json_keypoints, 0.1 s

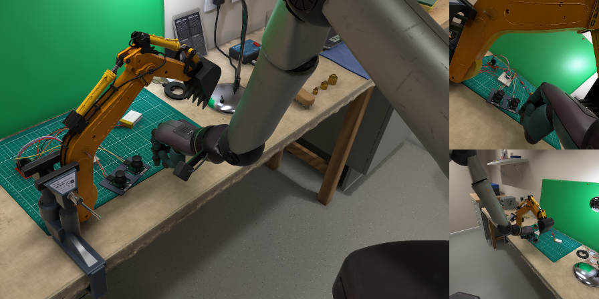R 521 411 65, 24 28 -93, 62 69 37, 0, tips 21 44 81, 17 47 124, 6 43 75, -10 40 66, -22 39 60. Camera -181 370 711, 75 -10 -65, -4 -99 11
{"arm": {"points": [491.7, 378.0, 176.1, 514.4, 404.3, 60.8, 526.8, 418.2, 68.2], "thumb": [21.3, 44.0, 80.5], "index": [17.4, 47.0, 124.3], "middle": [6.1, 43.4, 74.7], "ring": [-10.2, 40.0, 66.2], "little": [-22.4, 38.9, 59.7]}}

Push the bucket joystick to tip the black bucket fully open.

{"arm": {"points": [505.8, 388.5, 164.8, 528.6, 415.0, 49.6, 541.0, 428.9, 56.9], "thumb": [21.2, 44.1, 80.5], "index": [17.1, 48.5, 124.8], "middle": [6.1, 43.4, 74.6], "ring": [-10.1, 40.0, 66.5], "little": [-22.3, 38.7, 59.9]}}
